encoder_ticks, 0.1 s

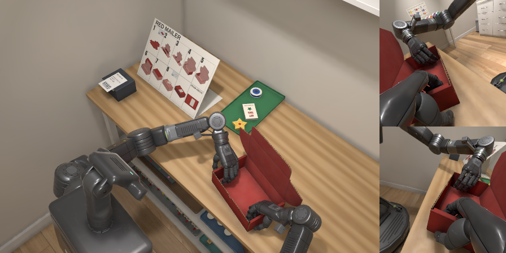R joints 65 42 -42 76 108 -97 -45, 491 -214 823, -37 16 -91, 15 98 11, 20, tips 15 30 124, 21 64 125, 4 65 125, -13 66 122, -28 67 110. L joints 77 11 -51 57 98 -94 -53, 535 6 829, -28 -8 -96, 15 98 -12, 44, tips 15 -17 124, 21 -76 125, 4 -76 126, -13 -77 122, -27 -79 110. Torso joints 179. Base. Camera -24 -469 2045, 41 48 -78, 75 -66 -1
2792,2521,1569,2910,3275,945,1532,20,15,30,124,21,64,125,4,65,125,-13,66,122,-28,67,110,2929,2178,1466,2700,3167,980,1443,44,15,-17,124,21,-76,125,4,-76,126,-13,-77,122,-27,-79,110,179,0,0,2048

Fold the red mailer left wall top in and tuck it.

2787,2517,1563,2899,3272,944,1537,4,12,46,119,21,64,125,4,65,125,-13,60,122,-27,68,110,2934,2158,1469,2642,3188,950,1450,44,15,-17,124,21,-76,125,4,-76,126,-13,-76,122,-27,-79,110,179,0,0,2048
